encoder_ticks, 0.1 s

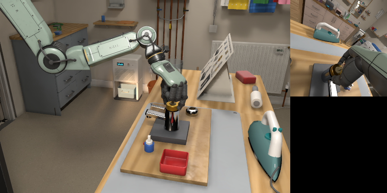R joints -4 20 87 -29 -84 50, 682 -44 149, -1 0 -100, 66 -76 0, 26, tips 20 25 149, 20 87 150, 8 53 78, -13 50 69. Torso joints 841. Base. Camera 521 -963 607, 6 91 -42, 100 -6 0
2001,2271,3041,1717,1092,2618,26,20,25,149,20,87,150,8,53,78,-13,50,69,841,0,0,2048

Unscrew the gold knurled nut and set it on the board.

2042,2234,3095,1828,1175,2409,11,21,40,146,22,70,147,8,54,76,-13,51,67,841,0,0,2048
